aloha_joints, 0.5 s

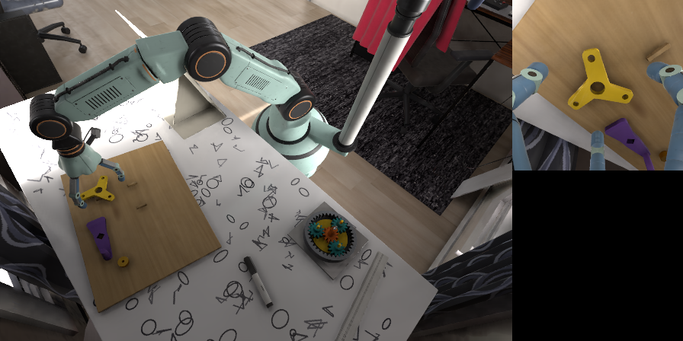R joints 32 34 67 8 67 -118, 529 -312 58, 1 0 -100, 10 99 0, 119, tips 0 -67 146, 58 34 147, -58 34 147. Torso joints 48. Base. Camera 686 252 753, -54 -26 -80, -54 84 9
[0.557, 0.599, 1.163, 0.136, 1.170, -2.066, 0.83, 0.000, -0.067, 0.146, 0.058, 0.034, 0.147, -0.058, 0.034, 0.147, 0.048, 0.000, 0.000, 0.000]

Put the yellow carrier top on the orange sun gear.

[0.554, 0.602, 1.160, 0.133, 1.171, -1.728, 0.86, 0.000, -0.070, 0.147, 0.060, 0.034, 0.146, -0.060, 0.035, 0.146, 0.048, 0.000, 0.000, 0.000]
